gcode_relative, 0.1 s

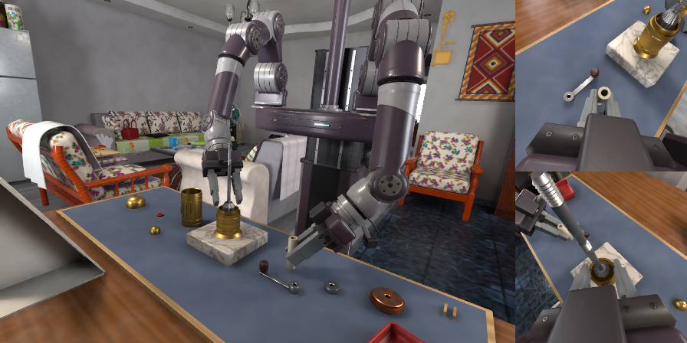R 465 6 125, 39 59 -71, 84 -55 0, 44. L 460 190 53, 40 -58 -71, -82 -57 0, 17. Base. Camera 894 413 344, -78 -58 -25, -61 79 5

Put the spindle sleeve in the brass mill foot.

T1 G91 G1 X-10.1 Y-17.5 Z10.2 A0.0 B0.0 C0.0 S57.9
T2 G91 G1 X-0.4 Y-0.6 Z20.8 A0.0 B0.0 C0.0 S11.9
